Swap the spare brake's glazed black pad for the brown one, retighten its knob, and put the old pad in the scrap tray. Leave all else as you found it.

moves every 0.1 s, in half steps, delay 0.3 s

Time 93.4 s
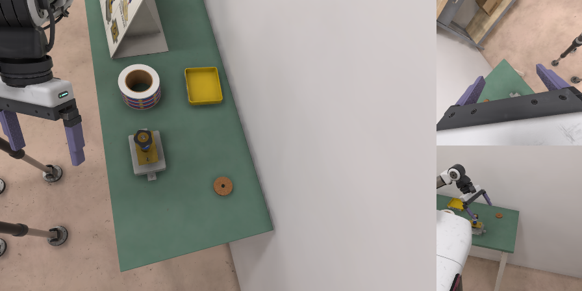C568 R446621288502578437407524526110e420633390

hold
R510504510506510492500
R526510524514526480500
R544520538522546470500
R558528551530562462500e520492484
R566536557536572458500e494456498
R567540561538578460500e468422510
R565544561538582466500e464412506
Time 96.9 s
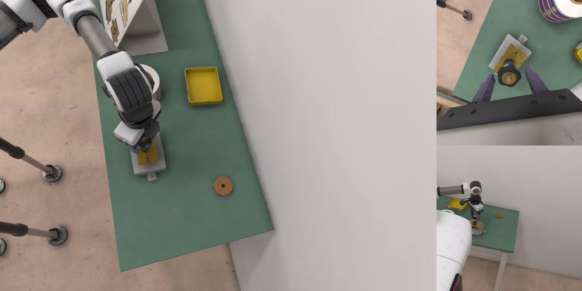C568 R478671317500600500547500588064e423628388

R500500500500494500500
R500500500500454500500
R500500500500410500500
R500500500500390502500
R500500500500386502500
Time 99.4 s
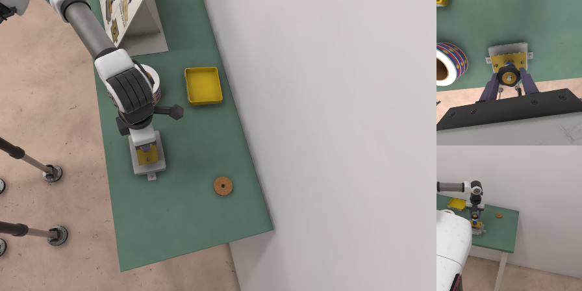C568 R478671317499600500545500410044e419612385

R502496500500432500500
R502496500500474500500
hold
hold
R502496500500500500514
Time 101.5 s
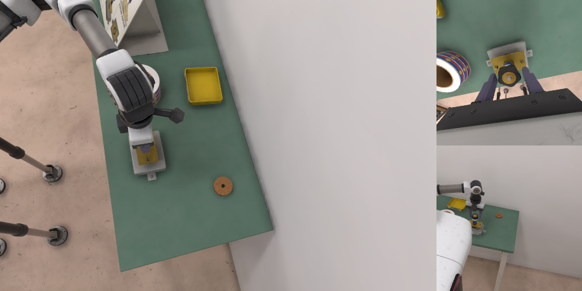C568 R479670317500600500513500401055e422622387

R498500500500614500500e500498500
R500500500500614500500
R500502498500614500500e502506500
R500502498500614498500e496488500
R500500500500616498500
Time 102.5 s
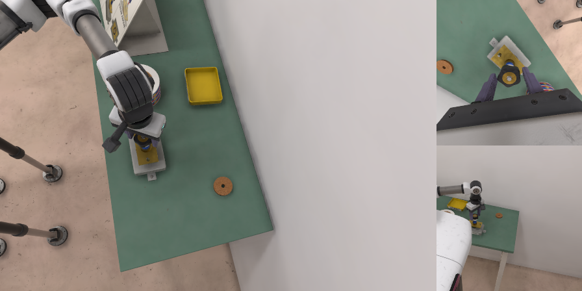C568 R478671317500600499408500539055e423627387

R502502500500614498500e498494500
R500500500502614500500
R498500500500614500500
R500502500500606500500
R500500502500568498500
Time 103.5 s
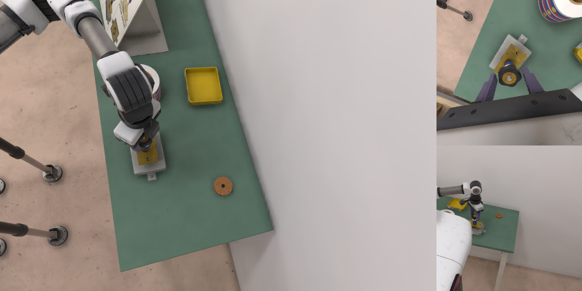C568 R478671317500600500547500588055e424630387

hold
hold
hold
R500500500500492500500
R500500500500454500500
R500500498500410500500
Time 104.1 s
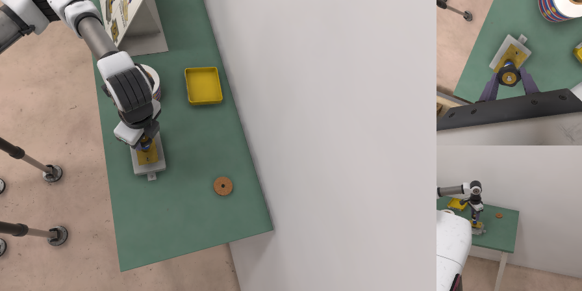C568 R478671317500600500547500588045e424630387

R500500498500390500500
R500500500500386502500
R500500500500386502500
R500498500500386500500
R500498498500386500500
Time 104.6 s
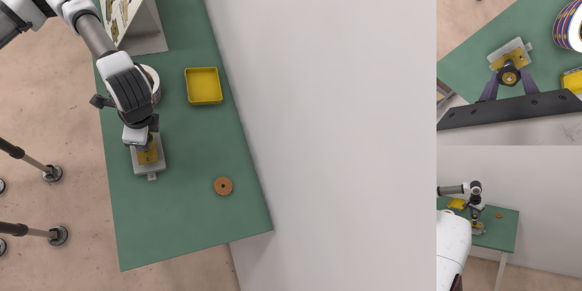C568 R478671317500600500495500600045e423626387

R500498498500386500500
R500498498500386500500e490460494
R500498500500384500500
R500498500498384500500
R500498498498386500500e498490498
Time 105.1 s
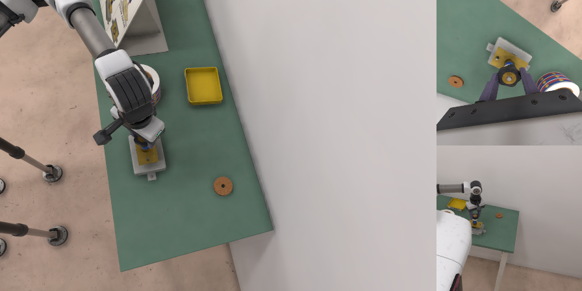C568 R478671317500600500411500546045e421618387

R500498498500386500500e500498500
R500498498500386500500e502504500
R500498498498386500500e502502498
R500498498498386500500e498496500
R500496498498386500500e502504500
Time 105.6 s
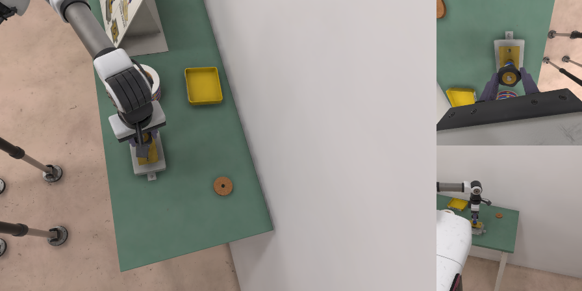C568 R478671317500600500416501446045e419612386

R500496498498386500500
R500496498498386500500e500500500
R500496498498384500500e500504502
R500496498498384500500e500504502
R500496498498386500500e500506502
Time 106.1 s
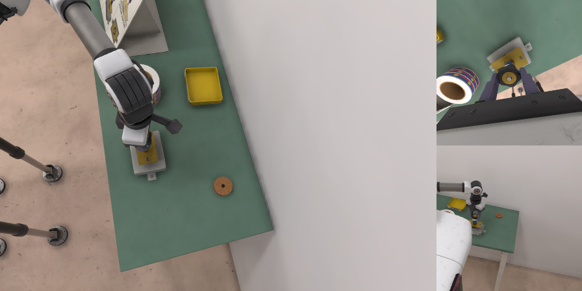C568 R478671317500600501504501400045e419611385

R500496498498386500500e498498500
R500496498498394500500e500508504
R500496498498432500500e502516506
hold
hold
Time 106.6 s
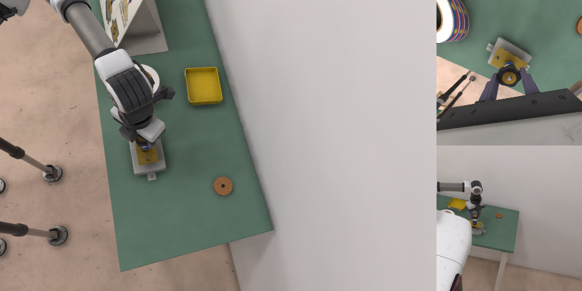C568 R478671317499600501589501454045e419612385

hold
R500496498500500498514
R500496498500500498510
R500496498498500500500
hold
R500500502
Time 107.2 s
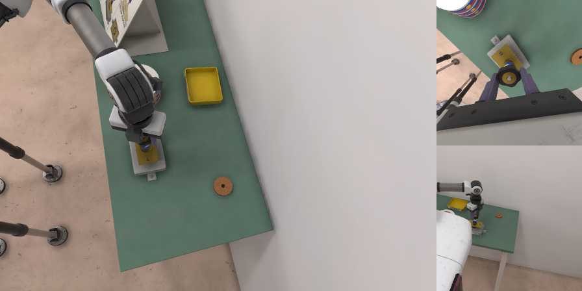C568 R478671317500600501598501483045e420613386

hold
R500500500500526500500
R500500500500570498500
R500502500500602498500
R500502500500612500500
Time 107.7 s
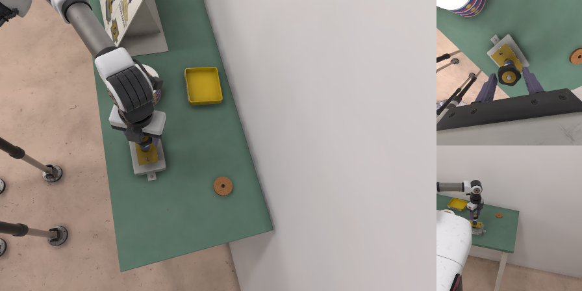C568 R478670317499600500598500483055e419614386

R500500500500614500500e512540504
R500500500500614500500
R500502500500614498500
R500500500500614498500
R500500500500616500500e504512500
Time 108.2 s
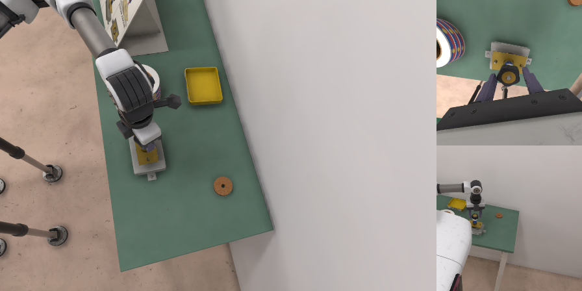C568 R478670317500600500552500415055e422621387

R500500500500616500500e500494498
R500500500500614500500
R500500500500614500500
R500502500500614500500e498492500
R500502500500614498500
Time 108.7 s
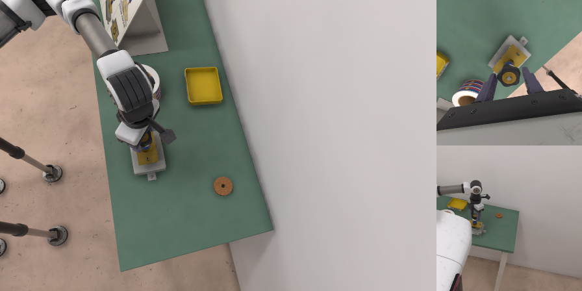C568 R478670317500600500452500412055e423625387

R500498500500614498500
R500500500500614500500e500498500
R500502500500614500500e496486500
R500500500500614500500
R500500500500614500500e502508500
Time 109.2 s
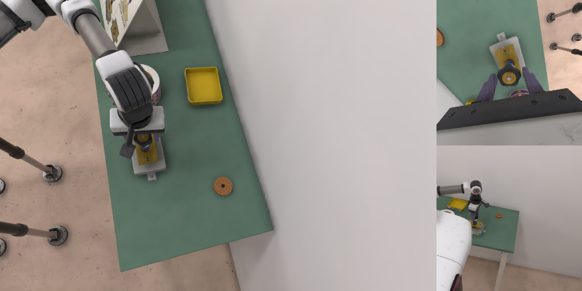C568 R478670317500600500400500498055e423627387

R500500500500614500500e498494500
R500500500500614500500
R500500500500614500500e504512500
R500502500500614500500e498492500
R500500500500616498500
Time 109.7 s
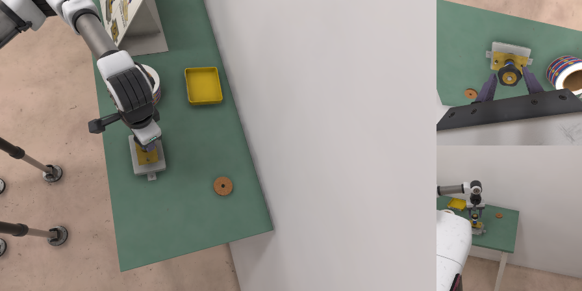C568 R478670317500600500448500585055e423626387

R500500500500590498500
R500502500500544500500
R500500500
hold
R500500500500500500477
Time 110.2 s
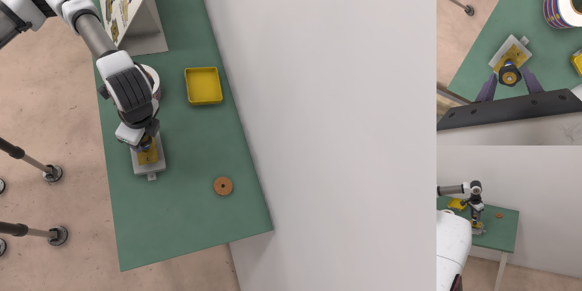C568 R478671317500600500542500591055e423627387

hold
hold
hold
hold
hold
R500498500500476500500e496486500
